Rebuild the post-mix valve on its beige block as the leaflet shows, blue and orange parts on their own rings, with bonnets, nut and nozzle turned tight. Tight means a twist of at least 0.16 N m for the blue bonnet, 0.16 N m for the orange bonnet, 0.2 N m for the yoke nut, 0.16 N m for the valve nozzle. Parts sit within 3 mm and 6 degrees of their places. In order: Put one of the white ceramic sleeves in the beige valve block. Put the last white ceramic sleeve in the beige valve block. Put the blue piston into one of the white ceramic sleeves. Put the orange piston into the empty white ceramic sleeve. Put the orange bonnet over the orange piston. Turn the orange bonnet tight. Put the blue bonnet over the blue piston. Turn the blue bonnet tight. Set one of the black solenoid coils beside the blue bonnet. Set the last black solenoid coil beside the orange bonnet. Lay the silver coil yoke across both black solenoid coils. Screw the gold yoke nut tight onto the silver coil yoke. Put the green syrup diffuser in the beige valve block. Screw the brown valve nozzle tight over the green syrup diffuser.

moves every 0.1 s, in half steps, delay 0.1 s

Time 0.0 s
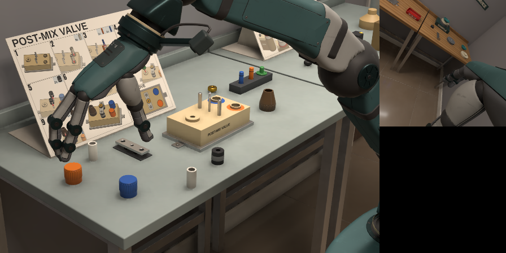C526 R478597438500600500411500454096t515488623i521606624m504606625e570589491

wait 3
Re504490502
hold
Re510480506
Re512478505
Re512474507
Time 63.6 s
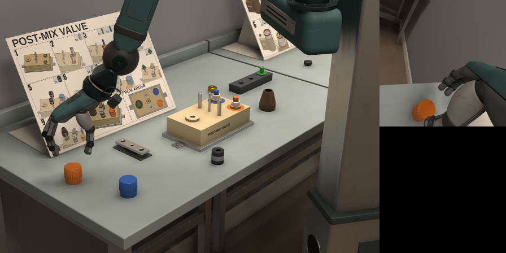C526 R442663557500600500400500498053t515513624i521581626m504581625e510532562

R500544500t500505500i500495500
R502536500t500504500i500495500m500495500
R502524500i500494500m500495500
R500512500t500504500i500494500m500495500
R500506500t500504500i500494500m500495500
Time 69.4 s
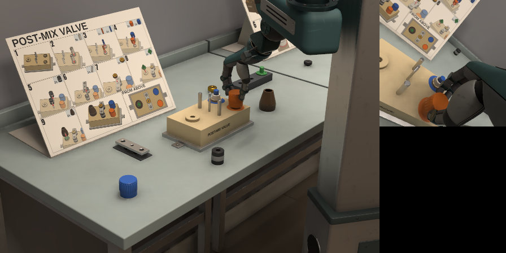C526 R537659631497600498443500582030t515524624i522569626m504570625e545521628

R512506501479578559500t502510498i499492498m501496499
R514506497485574567500t500503499i500497499m500499500
R514506495493558558500t500499500i501501500m499501501
R504502498497516516500t500497500i501503500m499503500
R496496500501472470500t500496500i500503500m500503500
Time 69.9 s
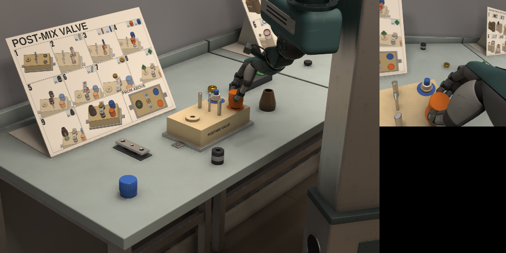C526 R538659631448586501499499600033t515523624i522570626m504571625e546536633

R490492500509442443500
R490494500515426437500t500499500i500503500
R490496498521426445500i500502500
R492498496520432455500i499498499
R496500494500456466500t501505500i499494499m500499500
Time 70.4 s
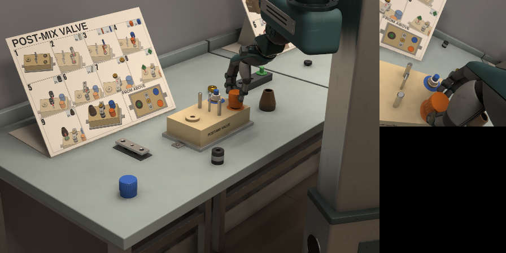C526 R537659631488599495455499589040t515520624i522575626m504574625e545522629

R504502496483484475500t500503500i500497500m500497500
R524500505483504485500t500505500i500496500m500498500
R541500516492514494500t501509498i499492498m500497499
R526500535496514498500t501513497i499487497m501496499
R500500542t501508498i499487498
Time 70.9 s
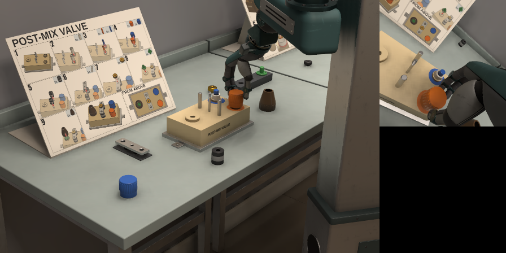C526 R541659632508599490442513581033t515526624i522577626m504572625e548516629

R477500517500498500500t499492502i500500501m500500501
R467500482502490500500t500489503
R456500466502484500500t503490502i500505501
R450500464500482500500t507496501
R467500448500484502500t508502500
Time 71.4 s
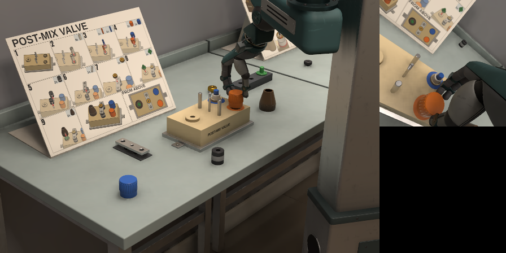C526 R535659632509599489438514577040t511515625i521570626m504571625e544515625

R493500436500486502500t505505499
R512500467500496500500t501505499
R517500513500508500500t499504500
R520502535500514502500t498502500
R532504534500514500500m499497499
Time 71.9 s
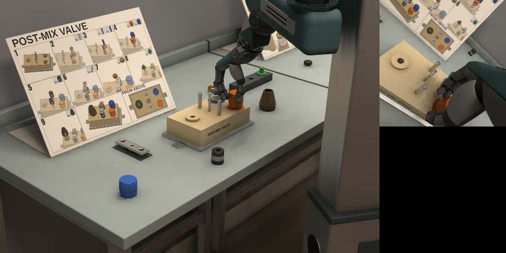C526 R534659627509599490435514575035t516522625i521571626m505574626e542516624

R547502528500516500500m499495499
R553500527498518500500
R532502536498516498500m500494498
R502502544i499492499m500498500
R479500519500496500500m500501500
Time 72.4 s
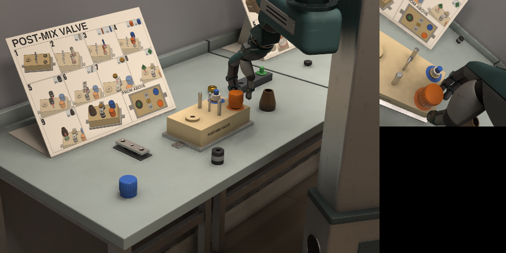C526 R542659634508599488444514582034t515522625i521574626m504570625e549516630

R469498483502488500500i500499500
R458500466502484500500
R452500464500482500500t505503500i500501500
R468500450500482500500t507507500
R491498436500486500500t505509499
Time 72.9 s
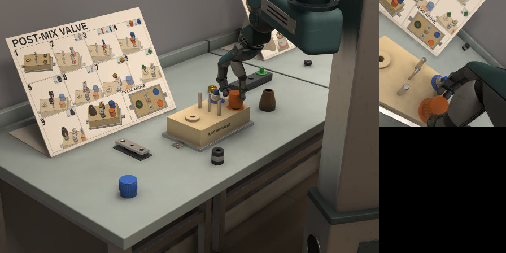C526 R534659631509599489437514576039t512517625i521570625m504571625e544516625

R512500467500498500500t501503499
R517500513500508502500t499500500
R520502535500514500500
R532504532498514500500
R547502528500516500500m499495500
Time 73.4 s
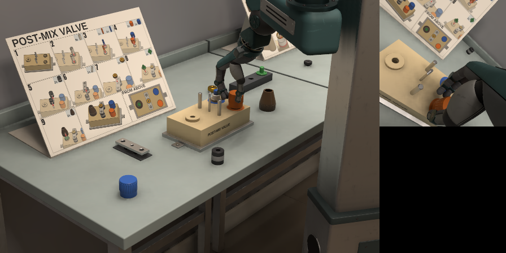C526 R534659628509599490436513575034t516523624i521571625m505574626e542516624

R553500527500518500500m499494499
R532502538498514498500m500494499
R502502544498508498500i500492499m500499500
R479500519500498500500
R469500481500488500500i500499500m500502500
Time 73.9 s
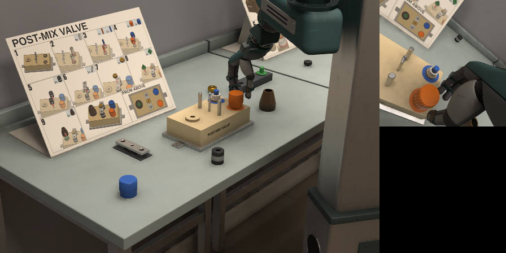C526 R541659636508599488445514582032t516523625i521571625m504569625e550516630

R458500466500482500500i500501500
R452498464500482500500
R468498450500482502500t507506499
R491500436500486502500t505508499
R510500467500496500500t501503499
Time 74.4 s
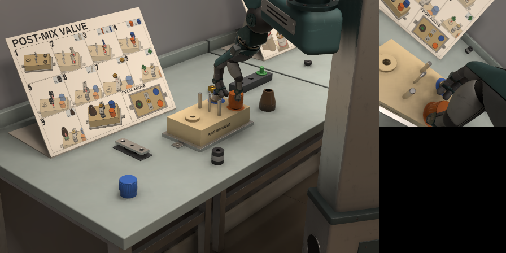C526 R532659627510599490434514573034t516522624i521571625m504571625e540516623

R517500513500508500500t499500500
R522502535500514500500
R532504534500514500500
R547502528500516500500m499495499
R553502527500518500500m500493499
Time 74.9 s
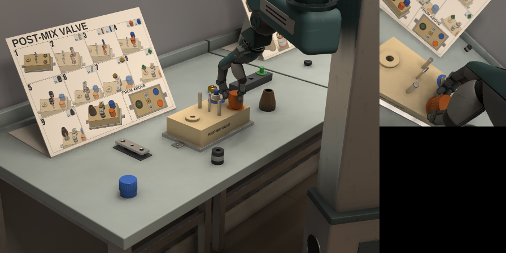C526 R536660629508599490438513577035t516523624i521571625m504576626e544516626

R532502536498514498500m500494499
R504502548498508498500i499492499m500499500
R490498539
Ri500499500m500502500
Ri500501500
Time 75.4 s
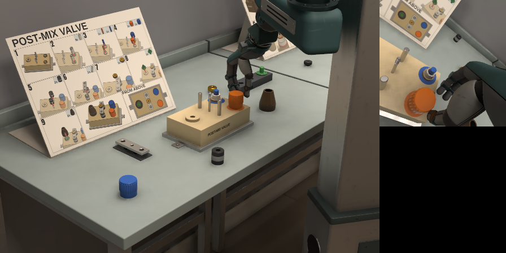C526 R540660639508599488446514583032t515523624i521570625m504570625e550516630

hold
R500500498
R487502483500494500500
R474500465500488500500
R458500460500482500500
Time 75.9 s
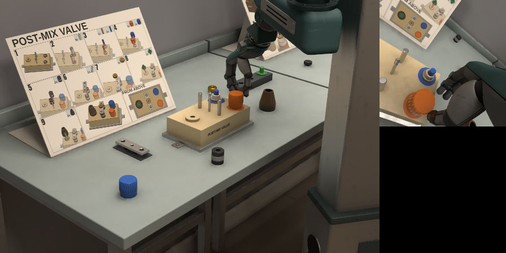C526 R540660637508599488444514582033t514523624i521571625m504571625e549516630

R450500462500482500500
R466500450500482500500t507506500
R493500438500486502500t505508499
R512500467500496502500t501503500
R517500513500508500500t499500500
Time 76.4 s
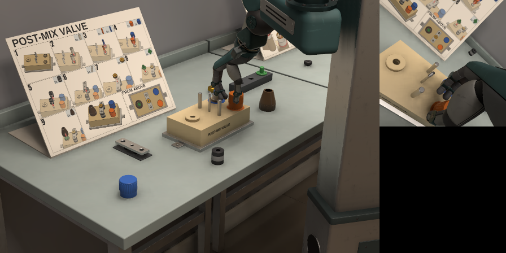C526 R533660625510599490433514573033t516523624i521571625m504571625e540517623

R520502535498514500500
R532504534498514500500m499497500
R547502528500516500500m499495499
R553500527500518500500m499493499
R532500536500514500500m500493499
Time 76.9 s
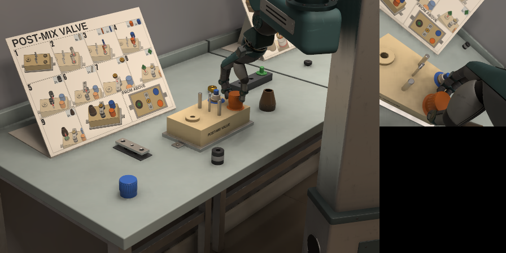C526 R539660631508599489441513580037t516523624i522577626m504573626e548517629

R502502544498508498500i499492500m500498500
R477500521500496498500m500501500
R469500483500488500500i500499500m500502500
R458500466500484500500
R452500462500482500500i500501500
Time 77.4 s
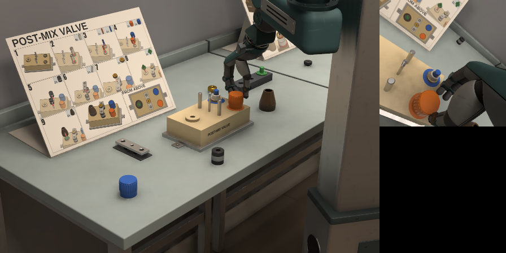C526 R538660635508599489442514580034t510520624i521570626m504570625e548516629

R468498450500482500500t507506500
R493500436500486502500t505509500
R510500467500496502500t502503500
R517500513500508500500t499497500i500503500m500503500
R522500537500514500500m500504500
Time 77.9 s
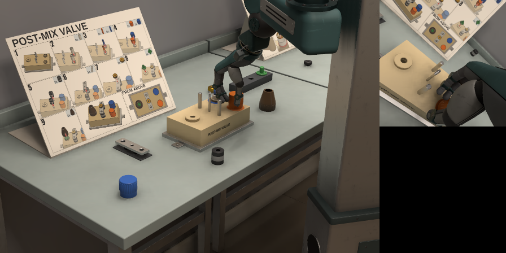C526 R533660624509599490433514573031t517524625i521571626m504571625e540517623

R528502533504508500500
R521502519528472497500
R506504504552434489500t500502500i500499500m500499500
R498504492561420483500t500507499i500495499m500499499
R498504490555428479500t501512498i500492499m500497499
